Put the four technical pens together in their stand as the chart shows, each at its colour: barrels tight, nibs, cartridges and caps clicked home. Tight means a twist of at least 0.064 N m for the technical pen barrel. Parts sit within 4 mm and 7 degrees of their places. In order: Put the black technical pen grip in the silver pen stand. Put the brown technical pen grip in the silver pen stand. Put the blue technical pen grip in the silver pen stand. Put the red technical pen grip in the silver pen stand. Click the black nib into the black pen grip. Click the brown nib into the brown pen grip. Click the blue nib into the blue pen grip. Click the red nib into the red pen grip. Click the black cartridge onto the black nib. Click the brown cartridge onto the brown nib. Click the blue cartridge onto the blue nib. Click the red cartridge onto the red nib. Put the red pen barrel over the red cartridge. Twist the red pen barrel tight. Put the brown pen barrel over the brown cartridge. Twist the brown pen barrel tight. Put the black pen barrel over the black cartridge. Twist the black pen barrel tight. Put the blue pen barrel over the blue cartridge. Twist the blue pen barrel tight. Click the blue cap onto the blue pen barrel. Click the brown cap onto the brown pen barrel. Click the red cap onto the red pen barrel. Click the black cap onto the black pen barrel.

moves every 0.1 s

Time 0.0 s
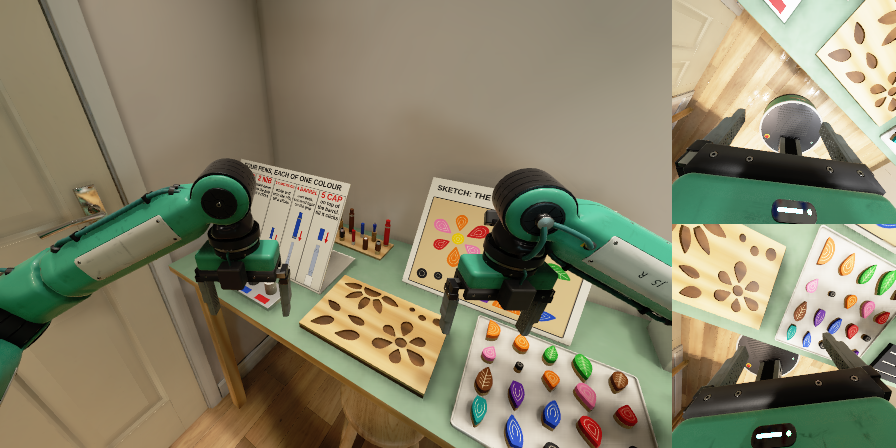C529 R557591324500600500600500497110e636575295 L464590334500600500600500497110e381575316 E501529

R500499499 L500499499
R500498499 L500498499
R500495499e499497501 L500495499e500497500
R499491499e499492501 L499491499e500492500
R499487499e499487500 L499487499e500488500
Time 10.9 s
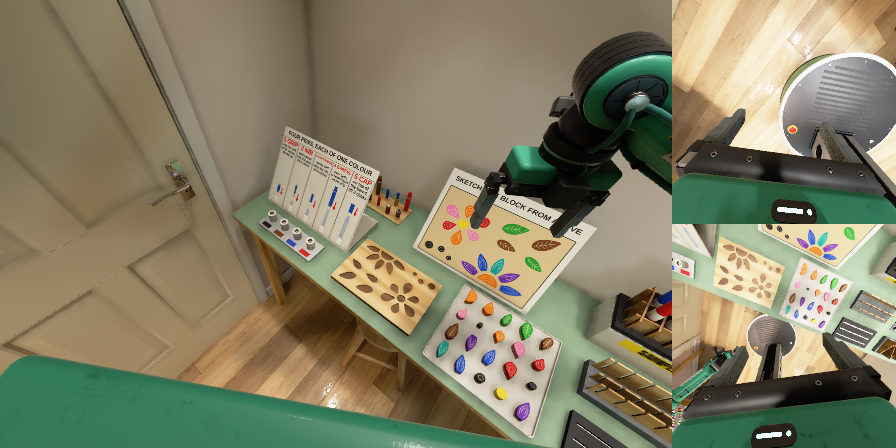C549 R569583319500600500599500484110e643568281 L430752260500600499599500484110e368629248 E509549

L501500499e506505463
Le509505463
L500500500501500500500e511505462
Le513505462
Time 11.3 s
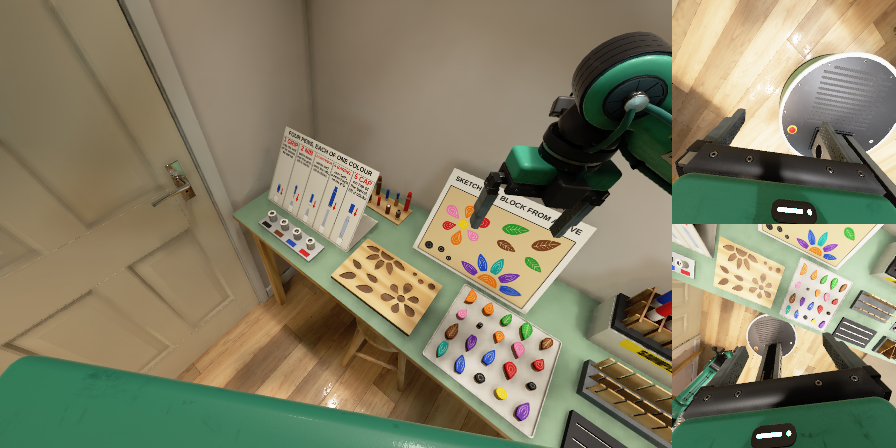C549 R569583319500600500599500484110e643568281 L431752260500600500599500484110e371631232 E509549

Le517506461
Le520506461
Le524506461
Le527506462
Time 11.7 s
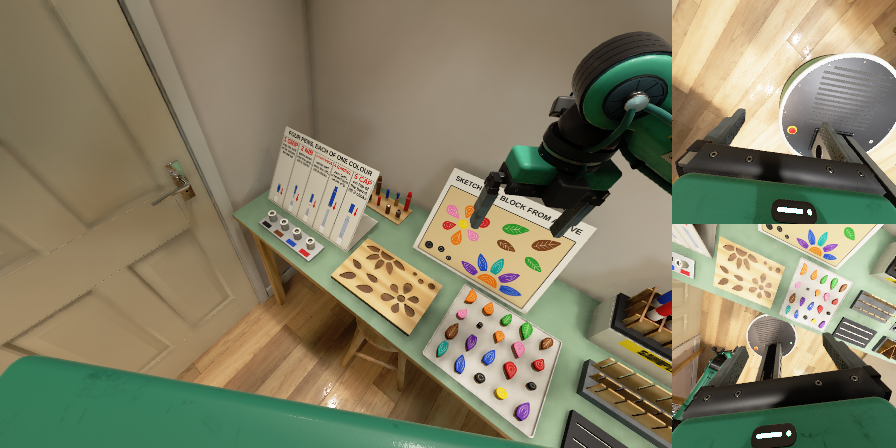C549 R569583319500600500599500484110e643568281 L431752260500600500599500484110e379634216 E509549

Le531506464
Le534506465
L500499499e528505474
Le514503487
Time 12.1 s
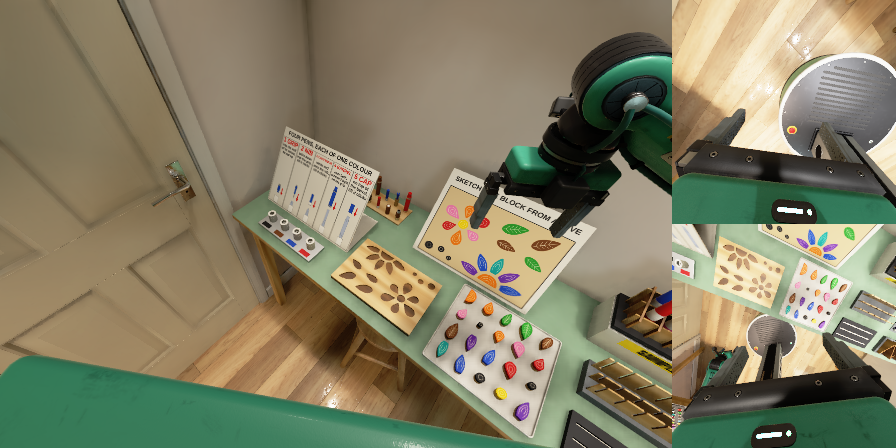C549 R569583320500600500599500484110e643568281 L430752260500600500599500484110e391636203 E509549

hold
hold
hold
hold
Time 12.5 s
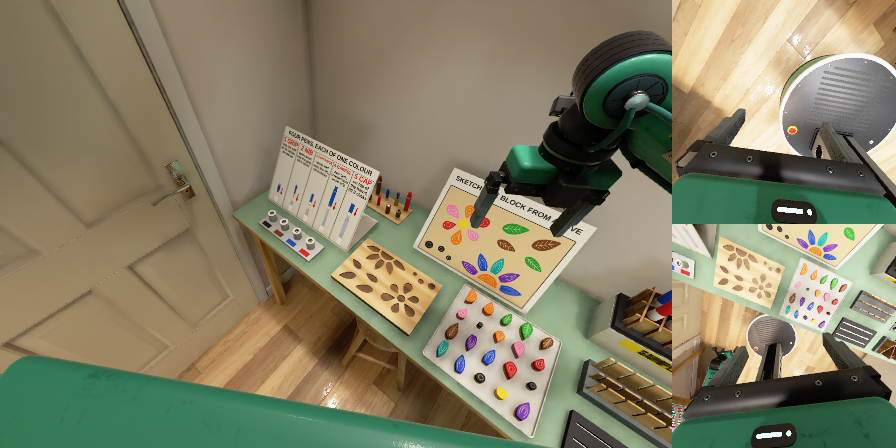C549 R569583320500600500599500484110e643568281 L430752260500600500599500484110e392636201 E509549

B503503500
B508510500
B515520500
B522529500
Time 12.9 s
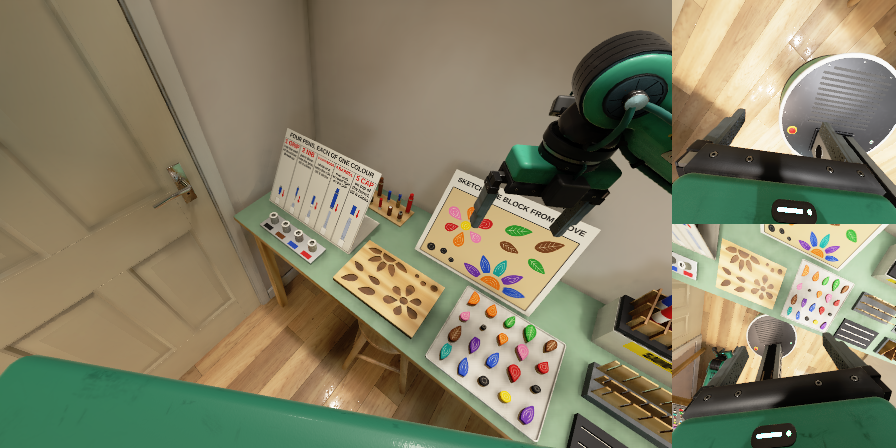C548 R569583320500600500599500484110e641568284 L430751261500600501599500484110e389636204 E509549

B528536500
B533542500
B537548500
B540551499
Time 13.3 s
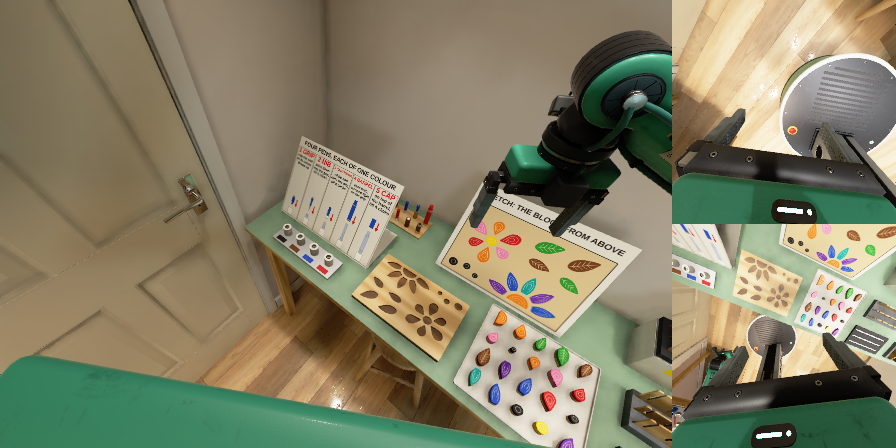C549 R569583320500600500599500484110e643568282 L430752261500600500599500484110e392636202 E509549

B542554499
B542555500
B541554500
B540551500
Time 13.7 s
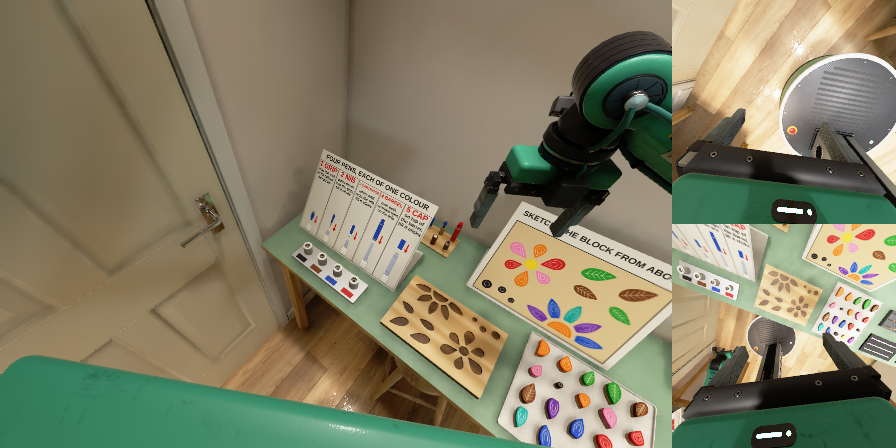C549 R569583320500600500599500484110e641568283 L431752260500600500599500484110e389636204 E509549

B537548500
B533542500
B528536500
B522528500
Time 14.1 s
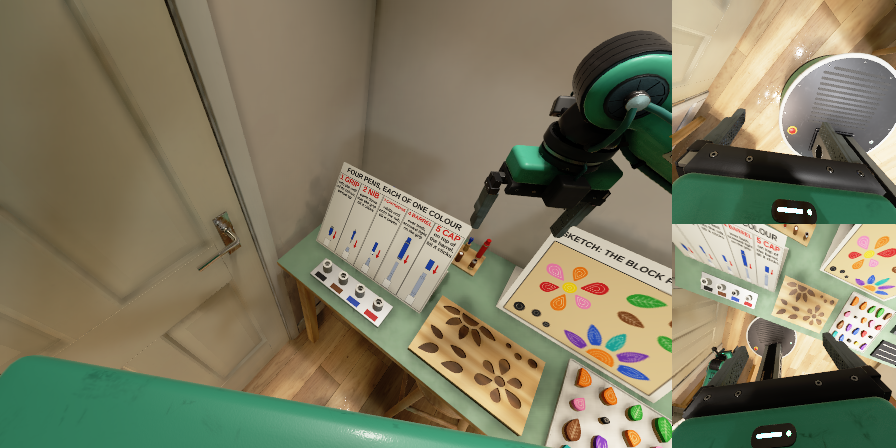C549 R569583319501600500599499484110e643568282 L431752260500600500599500484110e391636202 E509549

B516520500
B509511500
B506505503
B512506512
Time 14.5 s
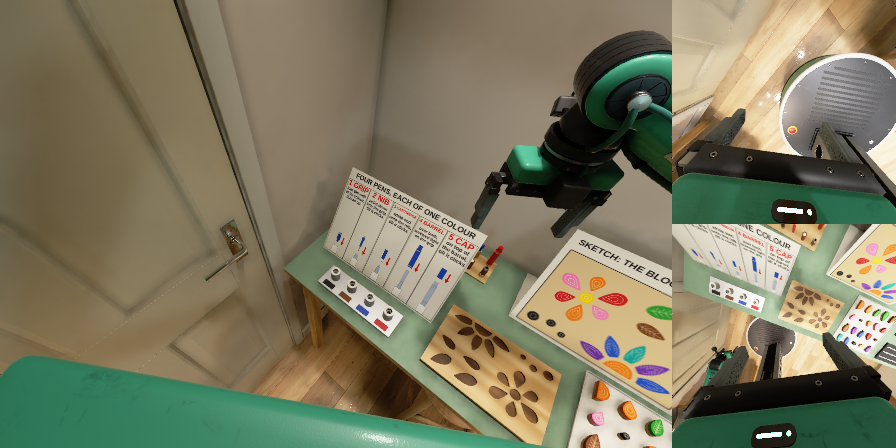C549 R569583319500600500599500484110e644568280 L431752260500600500599500484110e392636201 E509549

B525512524
B537518536
B546523544
B553527551
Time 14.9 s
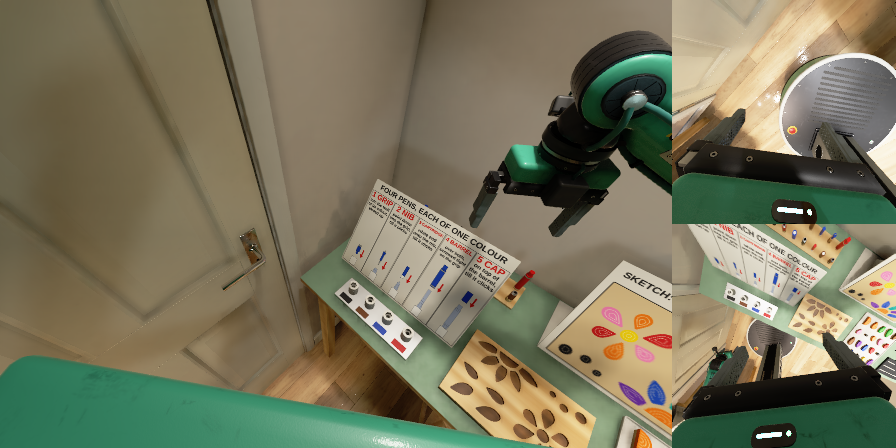C548 R569583320500600500599500484110e640568289 L430751261500600501599500484110e390636204 E509549

B555528553
B552527551
B546524545
B537519537
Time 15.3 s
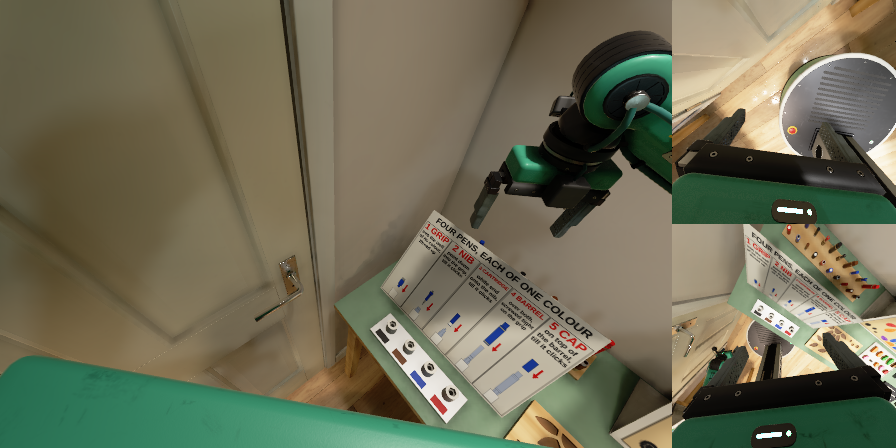C549 R569583319500600499599500484110e643568280 L431752259500600500599500484110e392636200 E509549

B526513526
B513506513
hold
hold
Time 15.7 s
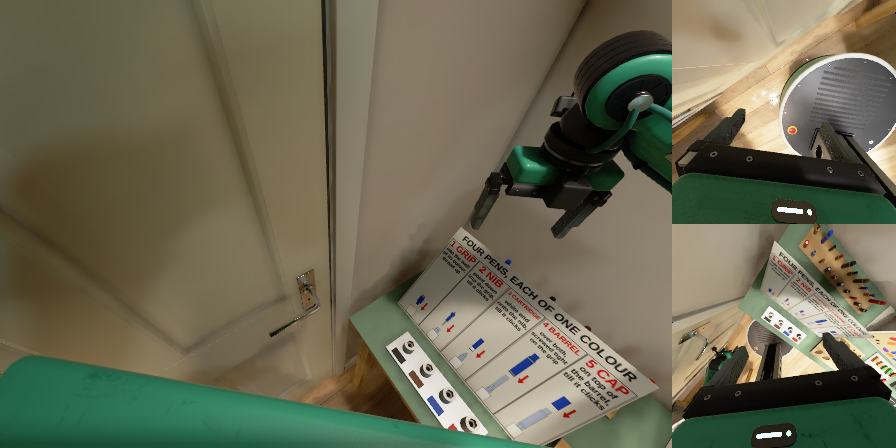C549 R569583318501600500599499484110e644568279 L431752259500600500599500484110e392635200 E509549

hold
hold
hold
hold
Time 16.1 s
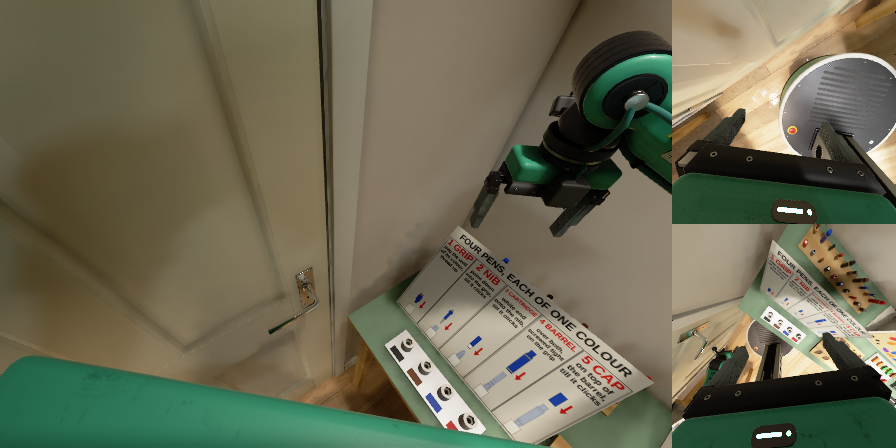C549 R569583320500600500599500484110e643568281 L431752260500600500599500484110e392636201 E509549

hold
hold
hold
hold
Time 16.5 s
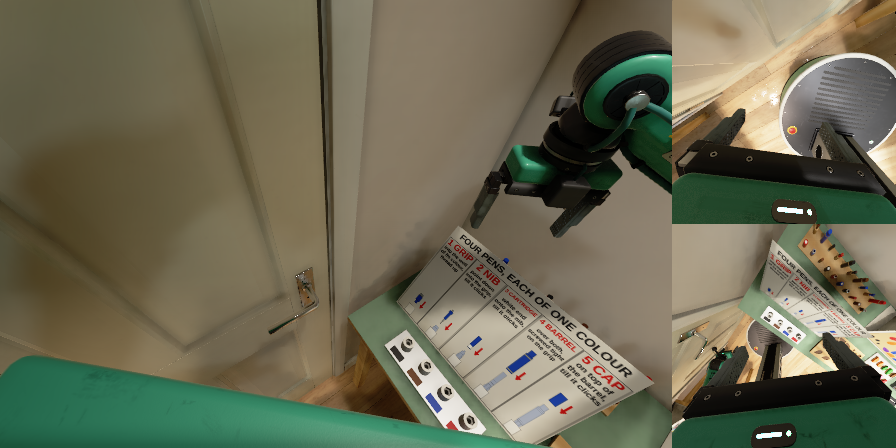C549 R569583319500600500599500484110e643568281 L430752260500600500599500484110e392636202 E509549

E494502
E473509
E442520
E410530
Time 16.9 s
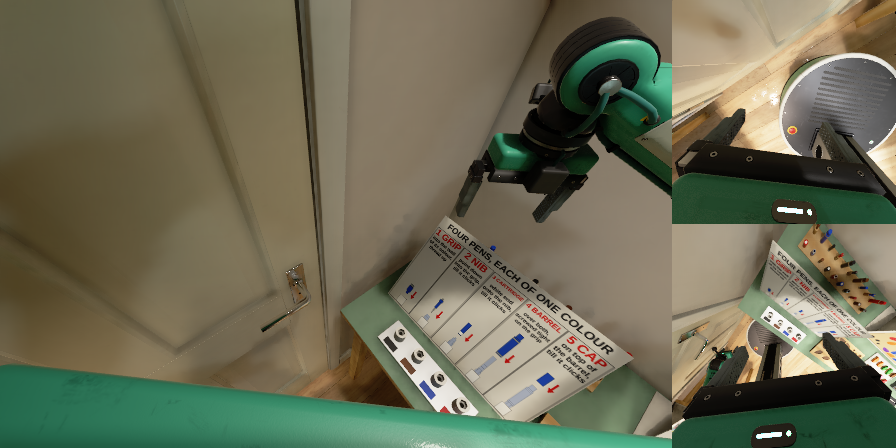C550 R561582326500600500600500493110e638568294 L428751255500600500600500493110e395635192 E504550

E392536
E394535
E416528
hold
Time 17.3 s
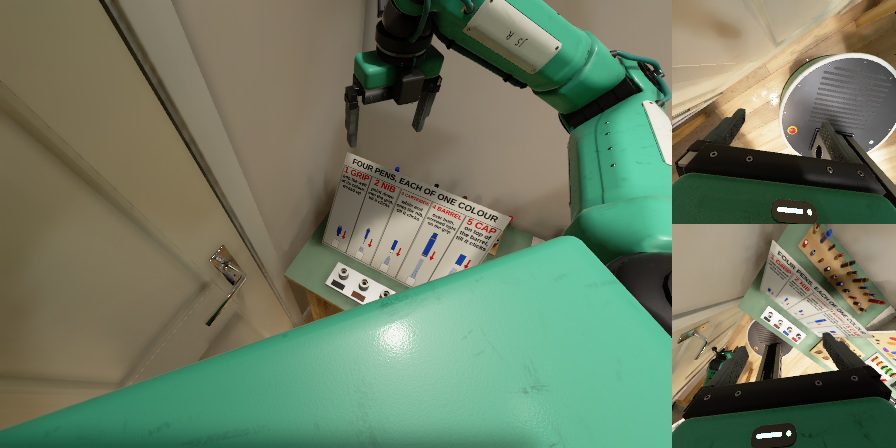C559 R516580345500600500594500535110e599565348 L425748225500600500594500535110e420633155 E479559

hold
hold
hold
hold
